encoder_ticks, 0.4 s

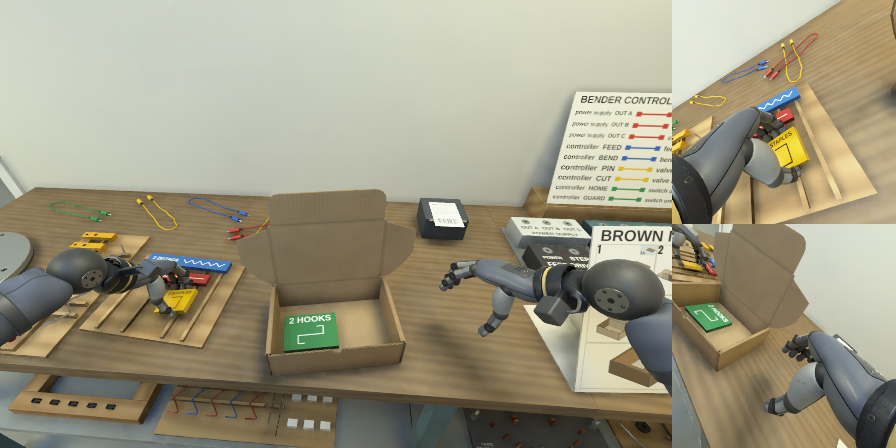R joints 12 53 -5 123 68 -66 9, 480 -237 1007, 9 28 -96, 87 45 21, 80, tips 15 -1 124, 21 94 126, 4 94 125, -12 94 121, -28 94 107. L joints 48 65 -57 95 68 -48 26, 574 341 916, -4 -19 -98, -100 9 2, 55, tips 15 -12 124, 21 -82 125, 4 -82 125, -13 -83 122, -27 -79 110. Torso joints 732. Base. Camera 137 -1 1457, 79 -1 -61, -1 -100 0
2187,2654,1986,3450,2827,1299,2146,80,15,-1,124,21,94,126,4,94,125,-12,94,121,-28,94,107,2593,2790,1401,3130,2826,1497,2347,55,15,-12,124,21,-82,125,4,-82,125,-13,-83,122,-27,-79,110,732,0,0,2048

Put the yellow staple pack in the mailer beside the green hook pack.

2187,2654,1987,3451,2827,1299,2145,80,15,-1,124,21,95,126,4,94,125,-13,94,121,-28,96,107,2645,2823,1436,3233,2833,1396,2415,41,15,-29,122,21,-71,124,4,-76,124,-12,-81,121,-27,-79,110,732,0,0,2048
